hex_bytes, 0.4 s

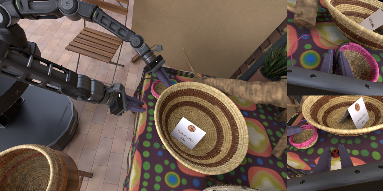R 78 566 326, 82 56 12, 18 -5 -98, 21. L 225 613 507, 70 50 -51, -59 0 -81, 13. Camera 659, 13 82 56, 99 -15 0

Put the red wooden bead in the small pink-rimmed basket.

8D059C8C08B77CA753D517FE7FC7FF800800800E7C
